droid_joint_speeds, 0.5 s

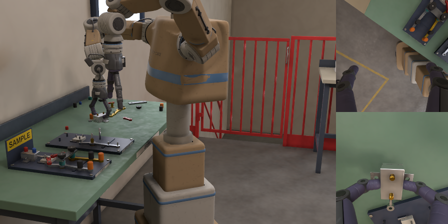R joints 96 42 -121 127 -65 -12 51, 280 -278 920, 0 0 -100, -51 86 0, 33, tips 0 -25 130, 0 24 130. L joints 143 41 -127 117 -74 33 -112, 338 315 1152, 0 0 -100, 0 -100 0, 126, tips 0 75 146, 0 -74 147. Torso joints 589. Base. Camera 609 1573 1472, -32 -91 -27, -94 34 0

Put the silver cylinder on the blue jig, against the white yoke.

[0.06, -0.49, -0.03, -0.75, 0.14, 0.39, -1.95, 0.85, 0.000, 0.000, 0.000, 0.000, 0.000, 0.000, 0.01, 0.00, 0.00, 0.01, 0.00, 0.00, 0.00, 0.00, 0.000, 0.000, 0.000, 0.000, 0.000, 0.000, -0.002, 0.000, 0.000, 0.000]
